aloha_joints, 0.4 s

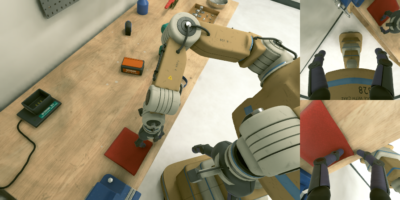R joints 105 21 -117 94 -68 13 -28, 407 -207 19, -3 -1 -100, -98 -18 3, 33, tips 0 -25 146, 0 25 146. L joints 147 -14 -117 74 -63 63 -89, 347 5 277, 0 0 -100, 0 -100 0, 126, tips 0 75 146, 0 -74 147. Torso joints 504. Camera 536 38 709, -22 -52 -82, -96 27 9
[2.574, -0.248, -2.046, 1.299, -1.101, 1.104, -1.560, 1.00, 0.000, 0.075, 0.146, 0.000, -0.074, 0.147, 1.841, 0.361, -2.046, 1.638, -1.186, 0.233, -0.491, 0.26, 0.000, -0.025, 0.146, 0.000, 0.025, 0.146, 0.504]

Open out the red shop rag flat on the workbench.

[2.574, -0.248, -2.046, 1.299, -1.101, 1.104, -1.559, 1.00, 0.000, 0.075, 0.146, 0.000, -0.074, 0.147, 1.837, 0.347, -2.051, 1.602, -1.185, 0.244, -0.511, 0.17, 0.000, -0.018, 0.146, 0.000, 0.020, 0.146, 0.504]
